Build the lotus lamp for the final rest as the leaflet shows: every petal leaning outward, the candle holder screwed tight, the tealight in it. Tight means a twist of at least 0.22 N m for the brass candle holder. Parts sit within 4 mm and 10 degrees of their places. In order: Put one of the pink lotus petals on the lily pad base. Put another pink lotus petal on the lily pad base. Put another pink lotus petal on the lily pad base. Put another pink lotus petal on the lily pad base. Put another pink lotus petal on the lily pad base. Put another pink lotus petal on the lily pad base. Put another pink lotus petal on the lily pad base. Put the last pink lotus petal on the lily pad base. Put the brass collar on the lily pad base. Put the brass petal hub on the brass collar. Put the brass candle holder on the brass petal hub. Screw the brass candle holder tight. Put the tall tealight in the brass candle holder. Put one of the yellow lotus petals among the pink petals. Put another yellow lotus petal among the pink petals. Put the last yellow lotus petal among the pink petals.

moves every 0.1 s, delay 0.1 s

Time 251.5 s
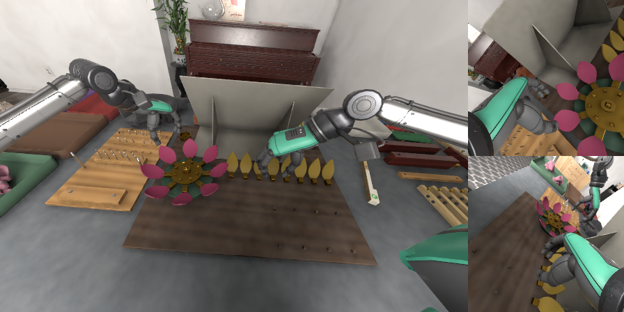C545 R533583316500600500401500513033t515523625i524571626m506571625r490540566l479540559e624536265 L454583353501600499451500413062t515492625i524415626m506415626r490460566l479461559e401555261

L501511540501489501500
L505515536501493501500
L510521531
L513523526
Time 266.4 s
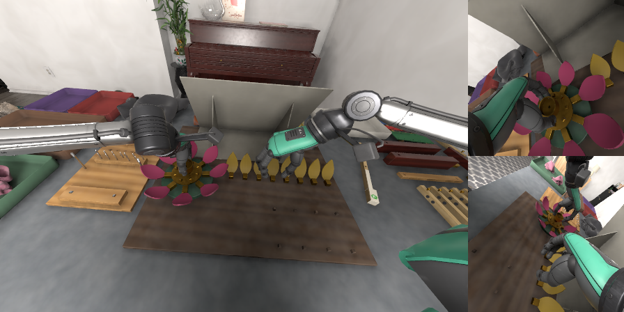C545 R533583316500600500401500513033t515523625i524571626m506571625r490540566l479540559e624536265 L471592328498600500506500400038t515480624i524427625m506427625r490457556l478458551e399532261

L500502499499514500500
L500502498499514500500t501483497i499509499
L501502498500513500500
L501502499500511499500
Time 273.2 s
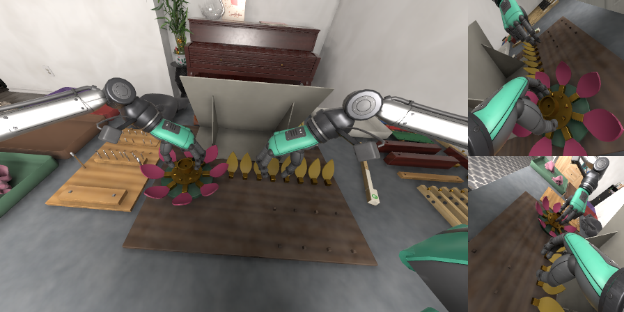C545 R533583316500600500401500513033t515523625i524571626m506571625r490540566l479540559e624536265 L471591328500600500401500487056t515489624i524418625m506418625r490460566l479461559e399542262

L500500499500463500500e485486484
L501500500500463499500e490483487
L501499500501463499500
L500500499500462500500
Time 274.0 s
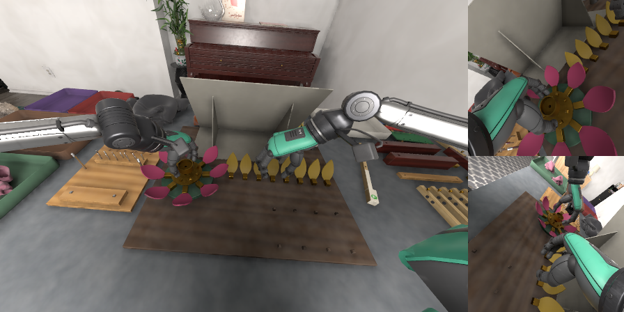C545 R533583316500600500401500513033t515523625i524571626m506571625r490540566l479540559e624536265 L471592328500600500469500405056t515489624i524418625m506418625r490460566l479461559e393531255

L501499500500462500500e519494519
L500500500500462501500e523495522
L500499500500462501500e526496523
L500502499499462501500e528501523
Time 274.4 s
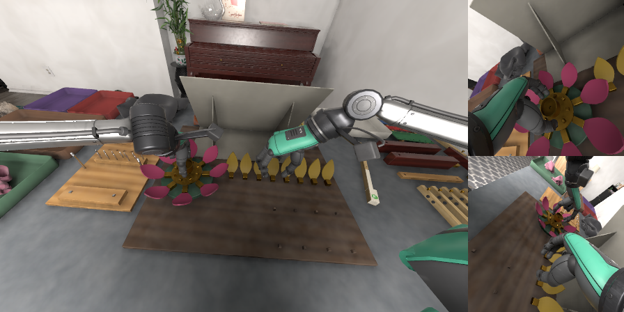C545 R533582316500600500401500513033t515523625i524571626m506571625r490540566l479540559e624536265 L471591328501600501531501405056t515489624i524418625m506418625r490460566l479461559e403527264

L500499501499462501500e530501521
L500499500499463500500e529502520
L501500499499470500500
L501501499499479501500
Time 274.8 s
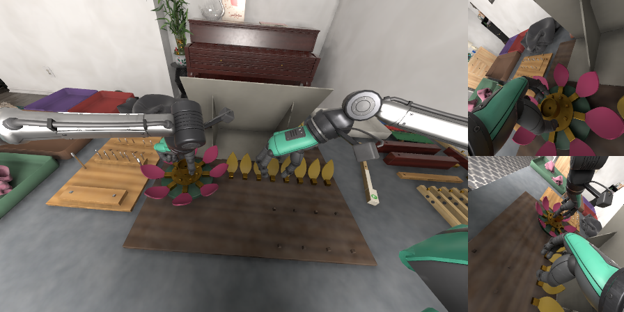C545 R533582316500600500401500513033t515523625i524571626m506571625r490540566l479540559e624536265 L471590328501600501574500433056t515489624i524418625m506418625r490460566l479461559e414528272

L500498500499488501500
hold
hold
hold
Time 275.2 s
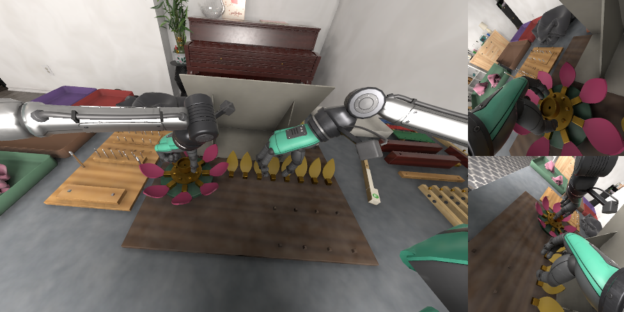C545 R533582316500600501401500513033t515523625i524571626m506571625r490540566l479540559e624536265 L471590328500600500581500441056t515489624i524418625m506418625r490460566l479461559e417529273

hold
hold
hold
L500501500
hold
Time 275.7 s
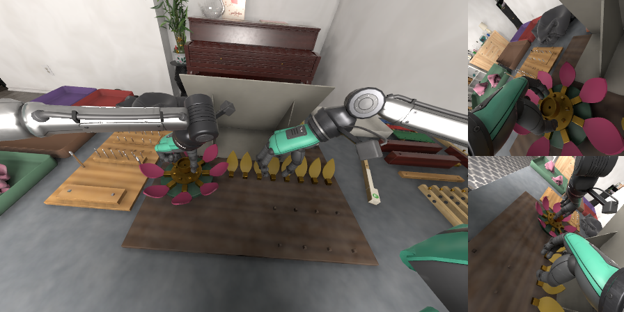C545 R533582316500600500401500513033t515523625i524571626m506571625r490540566l479540559e624536264 L471590328500600500581500441056t515489624i524418625m506418625r490460566l479461559e417529273

hold
hold
Lt500494500i500506500m500506500
Lt500489500i500511500m500511500
Lt501491499i499504500m500504499l500499500
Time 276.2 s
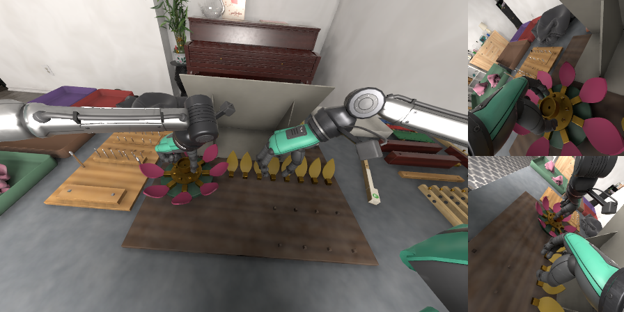C545 R533582316500600500401500513033t515523625i524571626m506571625r490540566l479540559e624536264 L471591328500600500581500441050t515486624i524421625m506421625r490460566l479461559e417529273

Lt500501500i500501500m500501500
Lt500501500i500501500m500501500
Lt501485498i499509499m500509499r500500499l501500499
Lt502471493i498515497m500515496r500500497l501500497
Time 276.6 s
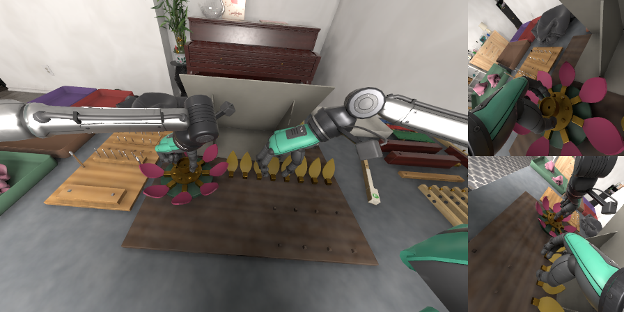C545 R533582316500600500401500513033t515523625i524571626m506571625r490540566l479540559e624536264 L471591328500600500581500441042t515483624i524426625m506426625r490460566l478461559e417529273

Lt503464488i498517495m500517494
Lt503468490i499515496m500514495r500500497l500500497
L499501500t502470491m500515495r500500497l500500498
L499501500500503500500t501474493i499513497m500513496l500500498
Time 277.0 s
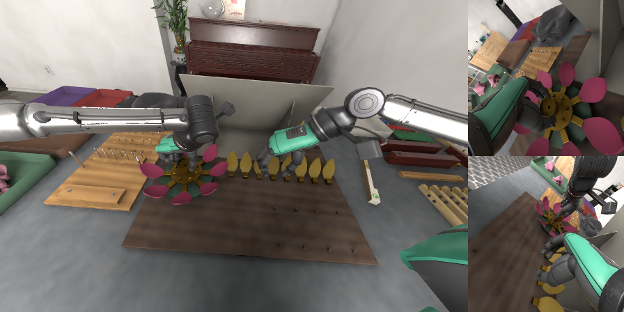C545 R533582316500600500401500513033t515523625i524571626m506571625r490540566l479540559e624536264 L471591328500600500581500441037t516480624i524429625m506428625r490460562l479461555e417529273

L499501500500508500500t501478495i498510498m500510497r500500497l501499498
L499501501500515500500t501483497i498508499m499508498l500499498
L500502501500521500500t500486497i499507499m499507498r500499497l500499498
L499502500500525500500t500488498i500505499m500505499l500499498e482495487
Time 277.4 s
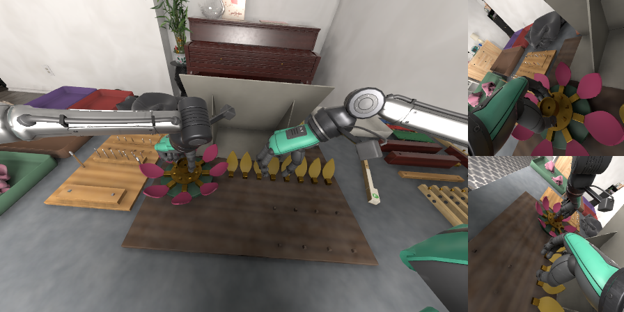C545 R533582316500600500401500513033t515523625i524571626m506571625r490540566l479540559e624536265 L471591328500600500570500429038t515482624i523429625m506428625r490460559l479460553e414529272

L499501500500527500500t500489498r500499498
L499501500500527500500t500486498r500499499l500499499
L500501500500526500500t500483497i499507499m500507498
L500501500500526500500t500482497r500499499
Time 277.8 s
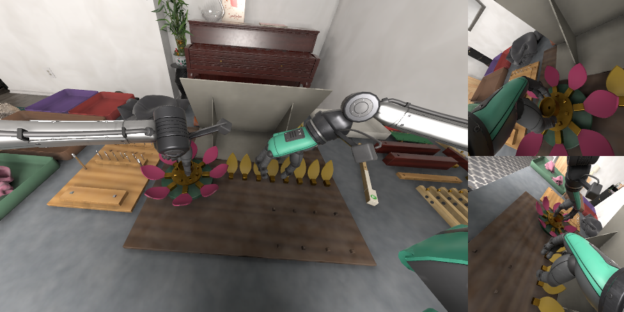C545 R533584316500600500401500513033t515523625i524571626m506571625r490540566l479540559e624536265 L471592329500600500538500407038t516482624i524429625m506428625r490459557l479458551e406529267

L499501500500527499500i499508499m500508498r499499499e481500484
L499501500500527499500m500507498r499499499e482500484
L499501500500526500500t500483497i499507498r500499499e485502486
L499501500500526500500t499484497e486503486
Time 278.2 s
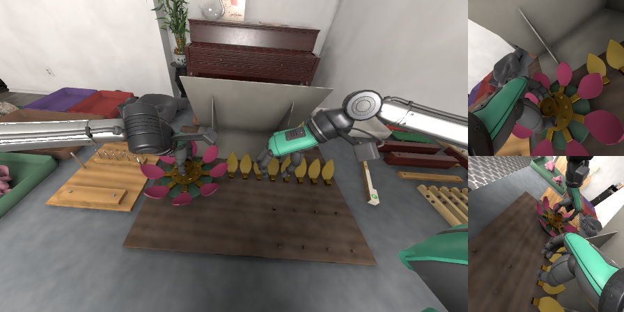C545 R533583316500600501401500513033t515523625i524571626m506571625r490540566l479540559e624536265 L471591328500600500495500400038t516482624i524429626m506428625r490458556l478458551e397529259

L498501499500527500500t499485497m500506498e488503487
L498501499501527500500e490502489
L499501500500526499500t499483497m500508498
L499501500500526499500t499482496i498510498m499509497
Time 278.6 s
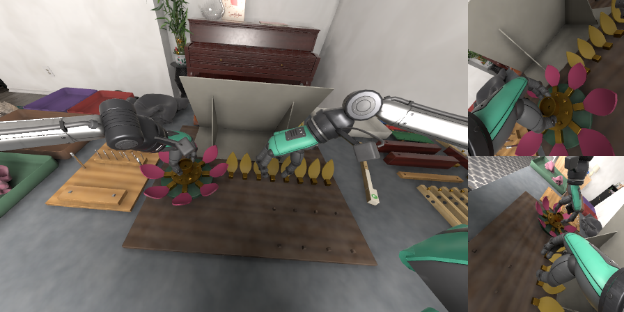C545 R533582316500600500401500513033t515523625i524571626m506571625r490540566l479540559e624536265 L471591328500600500457500410038t516481624i524428625m507428625r490457556l478458551e393529255

L498501500500527500500t500480496m499510497
L498501500500527500500
L498501500500526500500t499481496i499511498
L498501500500526500500
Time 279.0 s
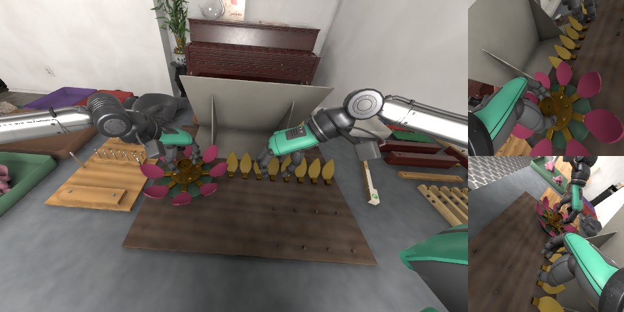C545 R533582316500600501401500513033t515523625i524571626m506571625r490540566l479540559e624536265 L471591328500600500429500430037t516480624i524428625m506428625r490457556l478458551e392532254

L498501500500527500500
L499501500500527500500t498483497e506510508
L498501500500526500500e508509510
L498501500500526500500e510510511
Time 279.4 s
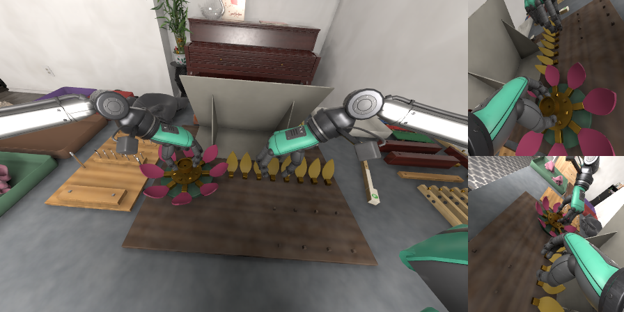C545 R533582316500600500401500513033t515523625i524571626m506571625r490540566l479540559e624536265 L471591328500600501406500467037t516480624i524428625m506427625r490457556l478458551e394537257

L498501500499527500500t498485497i499510498m501509498e513509513
L498501501499527500500t498486497i499509498
L498501501500526500500t498487497m500509498
L498501500500526500500t499488498i498508499m500508498
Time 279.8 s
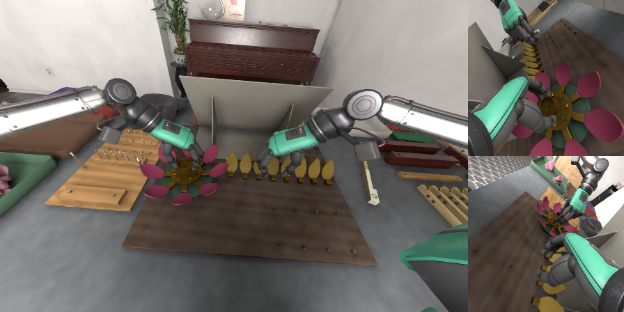C545 R533583316500600500401500513033t515523625i524571626m506571625r490540566l479540559e624536265 L471591328501600500400501505038t515480624i525427625m507427626r490457556l478458551e400541263

L498501500500527500500
L498501500500527501500e522500516
L499501500500526501500t500489498e523497516
L499501501500523501500
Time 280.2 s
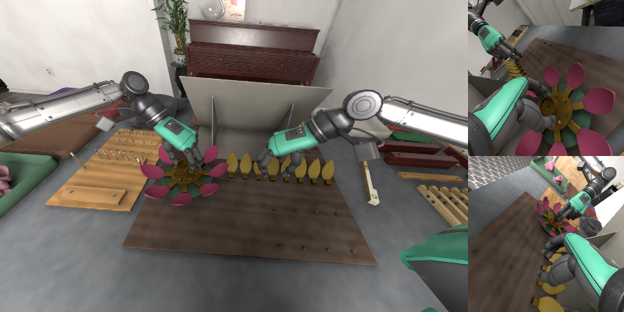C545 R533583316500600500401500513033t515523625i524571626m506571625r490540566l479540559e624536265 L471592328501600500408500539038t514480624i524427626m507426626r490457556l478458551e407543268

L499501501500519501500t500490498
L499501501500512501500i499508498
L499501501500505500500
hold
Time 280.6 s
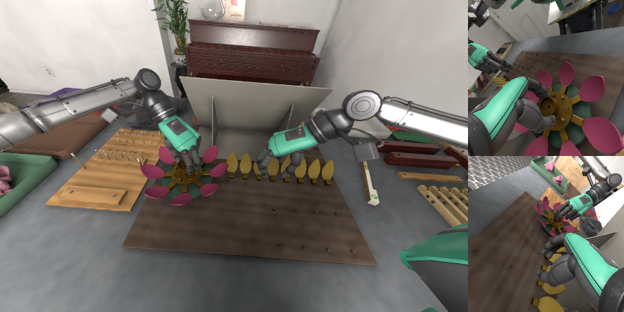C545 R533583316500600500401500513033t515523625i524571626m506571625r490540566l479540559e624536265 L471592328501600500419500559038t515480624i524428626m507427625r490457556l478458551e414542273

Lt501486497i499509498m499509497
Lt501484497m499510497
Lt500492499i499505499m500505499
Lt500501500i499500500m501500500
Li500499500m501499500
Lt500502500i500499500m500498500
Lt500502500i500498500m500498500
Lt500503500i500498500m500498500
Lt500507500i500492500m500493500r500500503l500502502
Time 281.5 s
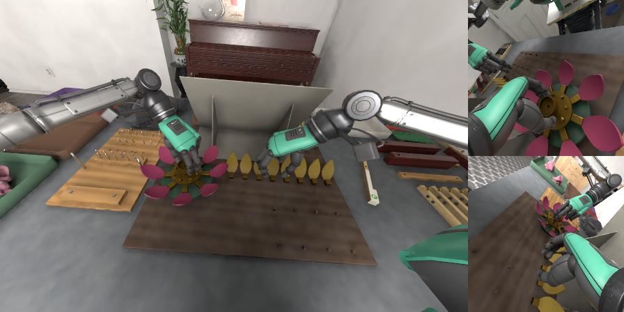C545 R533583316500600500401500513033t515523625i524571626m506571625r490540566l479540559e624536265 L471592328501600500419500559044t515483624i524424625m507423626r490457556l478458551e414542273

Lt500506500i500492500m500494500r500501503l501503503
Lt500504500i500495500m500496500r500502507l500502505
Li500499500r500501504
Li500501500l500500503
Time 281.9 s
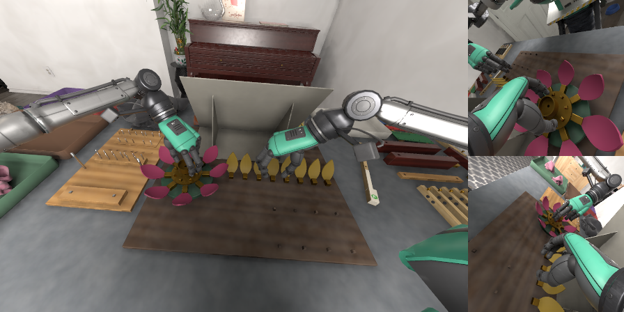C545 R533583316500600500401500513033t515523625i524571626m506571625r490540566l479540559e624536265 L471592328501600500419500559056t515489624i524417626m507417626r490459561l478461555e414543273

L500498500r500500502
L500498500500496500500l501500502
L500499499500488500500r500500502
L499500499500478500500r500500502l500500502
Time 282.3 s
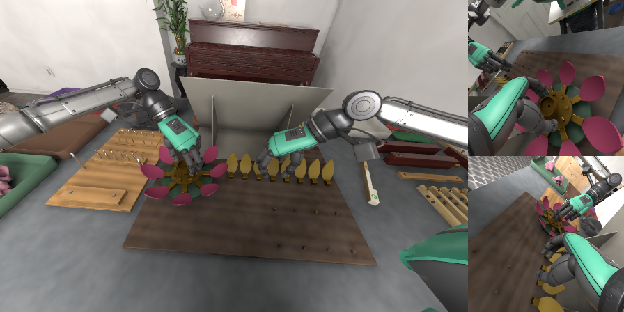C545 R533583316500600500401500513033t515523625i524571626m506571625r490540566l479540559e624536265 L471592328500600500417500555056t515489624i524418626m507417626r490459564l479461558e414542273

L499499499500470500500e473497483
L500499499500464500500l500500501e471495479
L501499500500462500500r500501501e472495478
L500500500500462499500e475492478
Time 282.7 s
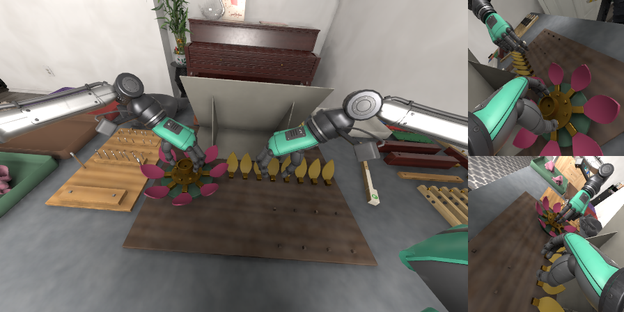C545 R533583316500600500401500513033t515523625i524571626m506571625r490540566l479540559e624536265 L471591328499600500400499504056t515489624i524418626m507417626r490459566l479461559e401541264

L500501500500462499500
L500499500501462500500
L501500499501463500500
L501499499501463499500
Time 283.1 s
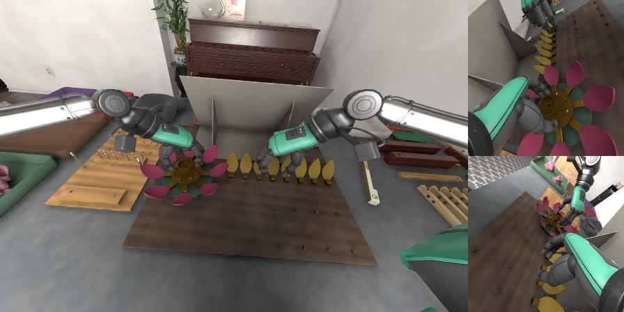C545 R533583316500600500401500513033t515523625i524571626m506571625r490540566l479540559e624536265 L471592328499600500410500456056t515489624i524418626m507417626r490460566l479461560e394537257

L500500500500462499500e497478493
L500500500500462500500
L501499500500462500500
L500500500500461500500
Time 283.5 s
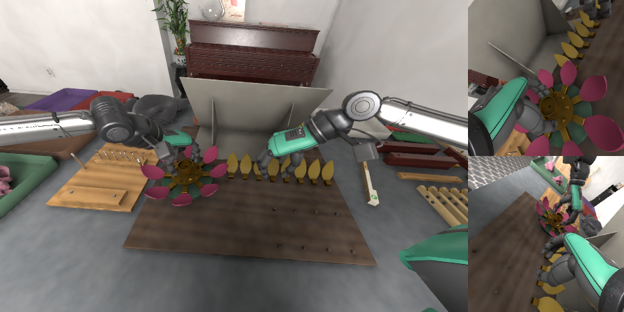C545 R533583316500600500401500513033t515523625i524571626m506571625r490540566l479540559e624536265 L471592328500600500454500411056t515489624i524418626m507417626r490460566l479461560e393528255

L500499500500461500500
L501499500500462500500e517494517
L500500500500462501500e521494520
L500500500500461501500e524496522
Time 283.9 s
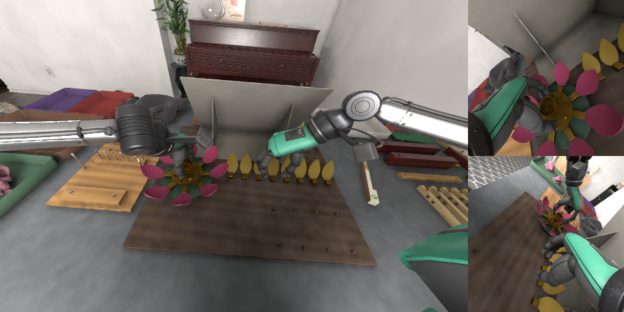C545 R533583316500600500401500513033t515523625i524571626m506571625r490540566l479540559e624536265 L471592328501600501502501400056t515489624i524418626m507417626r490460566l479461560e397527259

L501499500499461500500e527498523
L501499500499462500500e529499522
L501499499499462501500e531501521
L500500498499466501500e528503518
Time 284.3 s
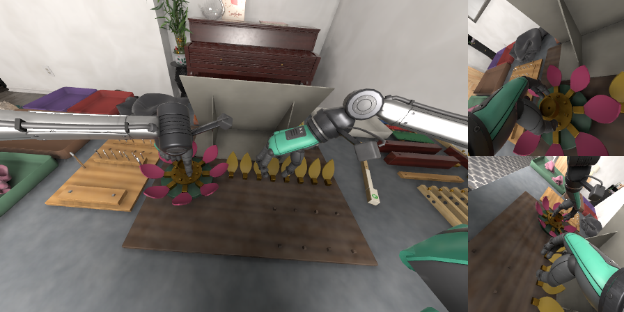C545 R533583316500600500401500513033t515523625i524571626m506571625r490540566l479540559e624536265 L471591328501600501556500417056t515489624i524418626m507417626r490460566l479461560e408525267

L500501498499473501500
L500501500499483501500
hold
L500500499499498500500
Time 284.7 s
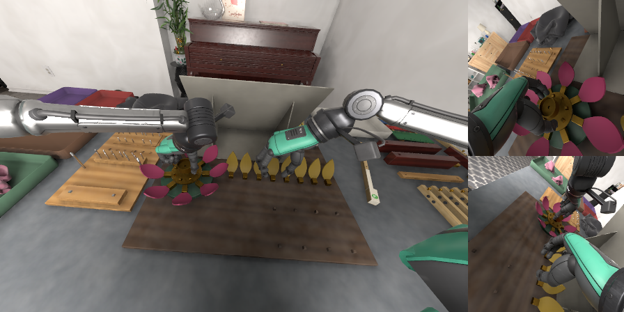C545 R533583316500600500401500513033t515523625i524571626m506571625r490540566l479540559e624536265 L471591328500600500580500440056t515489624i524418626m507417626r490460566l479461560e417527273

hold
L500500499500500500500
L500500500
Lt500494500i500506500m500506500
Lt500489500i500511500m500511500
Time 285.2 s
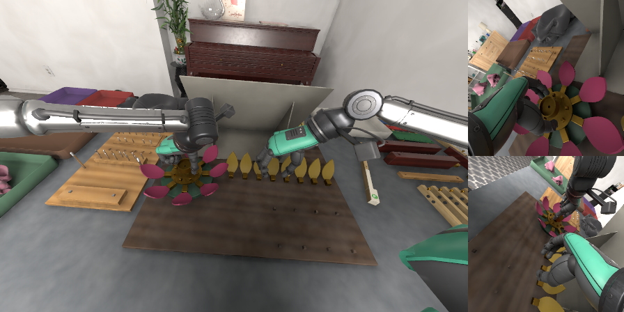C545 R533583316500600500401500513033t515523625i524571626m506571625r490540566l479540559e624536265 L471591328500600500581500441056t515489624i524418626m507417626r490460566l479461560e417527273

Lt501491500i499504500m500504499r500500499l500500499
Lt501500500i500501500m500502500r499500500l501500500
Lt500499500i500502500m500502500
Lt501484497i499510498m499510498r500500499l500500499
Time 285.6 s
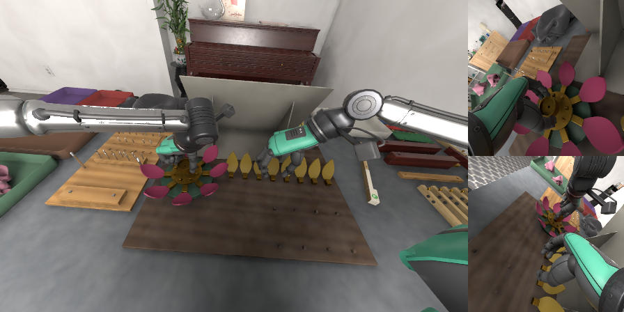C545 R533583316500600500401500513033t515523625i524571626m506571625r490540566l479540559e624536265 L471591328500600500581500441043t515483624i524424626m507424625r490460566l479461559e417527273

Lt502470492i498517496m499515495r500500497l500500497
Lt503465489i498518496m499517494
Lt503469491i498515497m500515495r500500497l501499497
L499500500t502471491r500500497
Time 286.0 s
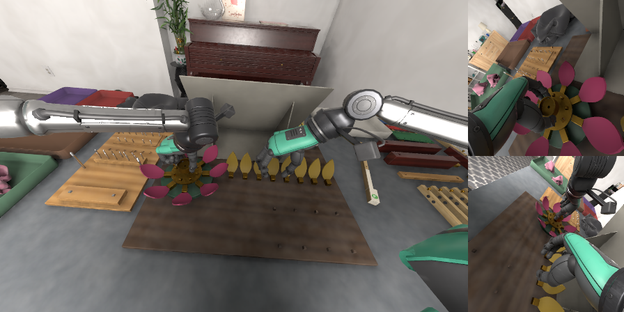C545 R533583316500600500401500513033t515523625i524571626m506571625r490540566l479540559e624536265 L471592328500600500581500441037t515480624i524428625m506427625r490460563l479461557e417527273

L499500500500503500500t502475493i499513497m500513496l501499498
L500500500500509500500t501479495i499511497m500511497r500500497l500500498
L500500500500516500500t500483497i499509498m500509498l500500498
L500500500500522500500t500486497i499507498m500507498r500499497l500500498
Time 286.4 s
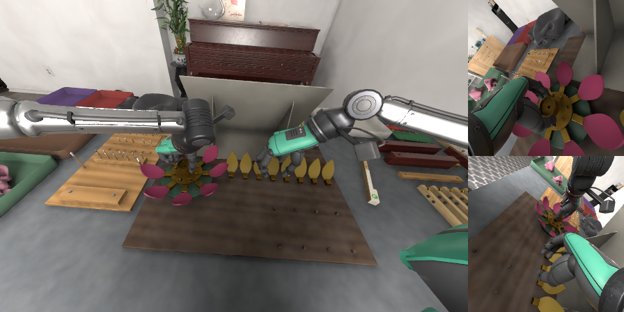C545 R533583316500600500401500513033t515523625i524571626m506571625r490540566l479540559e624536265 L471592328500600500575500434037t515480624i524428625m507427625r490460560l479460554e416527273

L500500499500526500500t500488498i499506499l500499498e481495487
L500500499500528500500t500488498m500506499r500499498e479495485
L500500500500528500500t500486497i499507499m500507498r500499499l500499499e479498485
L499501500500528500500t500484497i499508499m499508498l500499499e478501484
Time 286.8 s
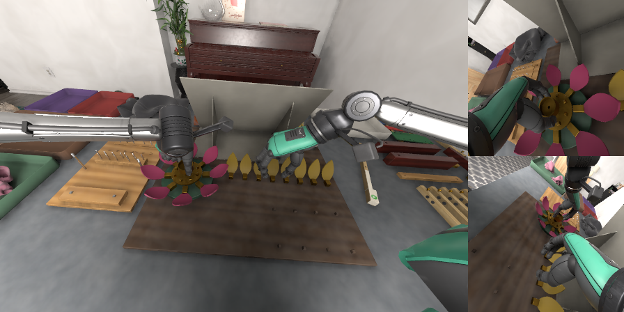C545 R533583316500600500401500513033t515523625i524571626m506571625r490540566l479540559e624536265 L471592328499600500539500408038t515481624i524428625m507427625r490459557l478459552e406525266

L499500500500528500500t500483497r500499499e479502484
L499500500500528500500t500482496i499509498m500509497r500499499e481502484
L499500500500527499500r500499499e483503484
L499500499500527499500t500483497m500508498r499499499e484503484
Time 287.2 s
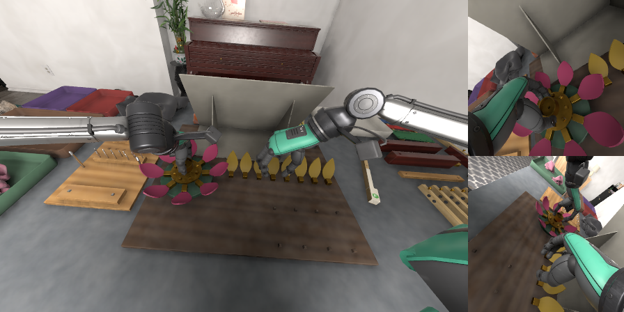C545 R533582316500600501401500513033t515523625i524571626m506571625r490540566l479540559e624536265 L471592328499600500498500400038t516481624i524428625m506428625r490458556l478458551e398526260

L499500499500528499500e486503486
L499501500500528500500e489503489
L499501500500528500500e492503491
L499501500500527500500
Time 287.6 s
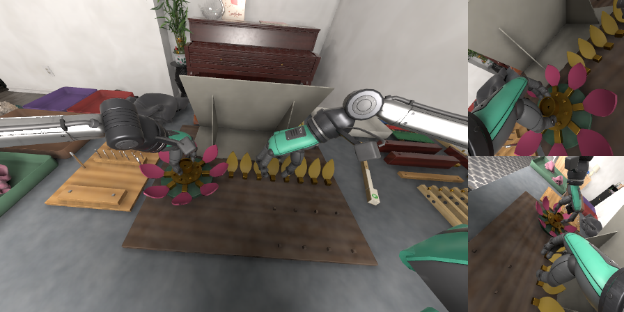C545 R533583316500600500401500513033t515523625i524571626m506571625r490540566l479540559e624536265 L471592328499600500457500410038t516481624i524428625m506427625r490457556l478458551e394527255

L499501500500527499500
L499500500500528499500t499484497i499508499
L499500500499528500500
L499501500499528500500t499485497
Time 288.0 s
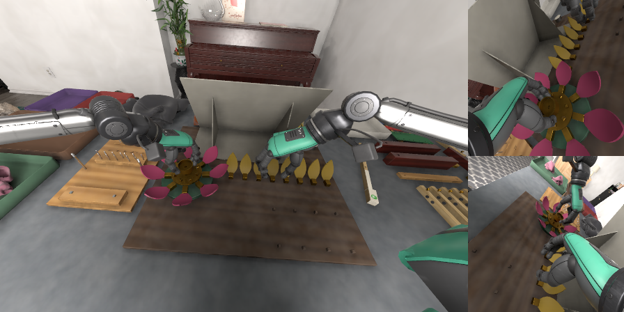C545 R533583316500600500401500513033t515523625i524571626m506571625r490540566l479540559e624536265 L471592328500600501428500431038t516480624i524427626m506427625r490457556l478458551e392530254

L499501500500528499500t498486497m500508498
L499501500500528499500
L499501500499528500500t498487498m500507498
L499501500499528500500t498488498i499508499e512509514
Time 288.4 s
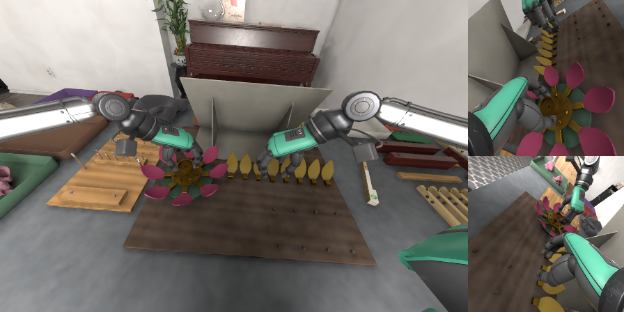C545 R533583316500600500401500513033t515523625i524571626m506571625r490540566l479540559e624536265 L471592328500600501406501466038t515480624i524427626m506427626r490457556l478458551e394537257

L498501501499528500500
L498501501499528501500t499488498i499507499
L499501501500528501500t499489498i499507498
L499501501500527500500t499490498m500507498
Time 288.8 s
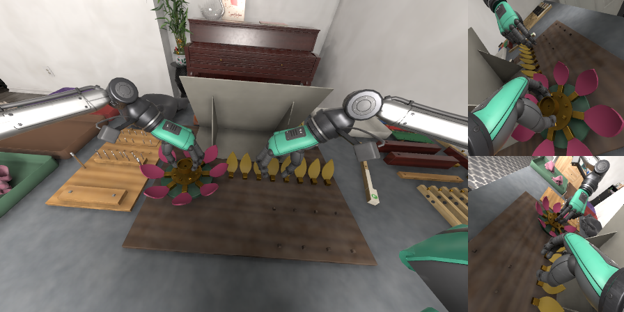C545 R533583316500600501401500513033t515523625i524571626m506571625r490540566l479540559e624536265 L471592328500600501400500507038t515480624i524427626m506427626r490457556l478458551e400540263

L499501501499527500500e522501517
L499501501499528501500t499488498i499508499m500508498e525499518
L500501501499525501500t499484497i499510498m500510497e524500516
L500501501499519501500t499483496i499511498e519500512
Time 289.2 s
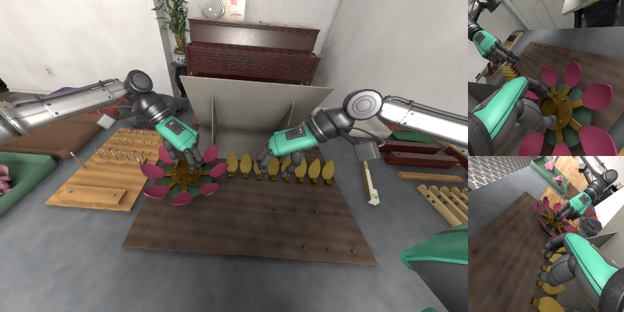C545 R533583316500600501401500513033t515523625i524571626m506571625r490540566l479540559e624536265 L471592328501600501411500546038t515480624i524427625m506427625r490457556l478458551e409541270

L499501500500512501500e513500507
L499501500500506500500i499510498e507500503
Lt499484497e503499502
hold
